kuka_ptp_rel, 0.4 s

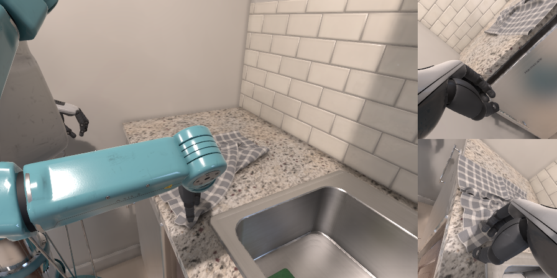R joints -50 13 58 115 80 -70 -63, 105 -485 961, -1 -1 -100, 96 29 -1, 34, tips 15 22 125, 21 71 125, 4 72 125. L joints 2 27 -45 124 15 -56 6, 308 31 956, 12 -13 -98, -66 73 -18, 10, tips 15 -34 124, 21 -59 125, 4 -60 125. Torso joints 471. Camera -243 -619 1324, 85 25 -46, 30 -95 5

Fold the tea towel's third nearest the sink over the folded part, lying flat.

R: PTP_REL {A1 1.12, A2 -7.40, A3 -0.39, A4 3.84, A5 -7.39, A6 5.73, A7 9.91}
R: GRIP(34.3)
L: GRIP(9.9)
